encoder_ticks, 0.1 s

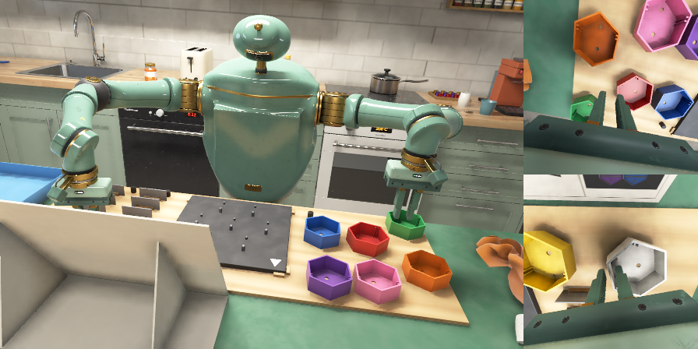R joints 116 42 -108 73 -109 99 -16, 624 -313 41, 1 0 -100, 25 -97 0, 18. L joints 116 67 -90 97 140 -125 75, 514 397 117, -1 0 -100, 1 -100 0, 18. Torso joints 205. Base. Camera 1271 144 531, -90 -9 -42, -13 99 6
3364,2521,817,2877,806,3170,1870,18,3370,2808,1023,3153,3638,626,2904,18,205,0,0,2048

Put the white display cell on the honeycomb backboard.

3365,2521,817,2877,806,3170,1870,0,3370,2808,1023,3153,3638,626,2903,18,205,0,0,2048
